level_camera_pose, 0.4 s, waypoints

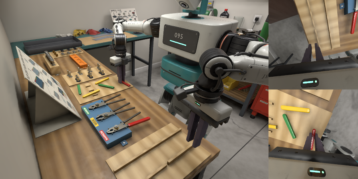R -77 501 914, 0 100 0, 70 0 71, 14. L 189 408 357, 0 100 0, -47 0 88, 15. Base. Camera 521, 0 53 85, 100 -1 0
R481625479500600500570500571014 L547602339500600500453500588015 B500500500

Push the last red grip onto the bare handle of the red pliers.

R483616476500600500565500576000
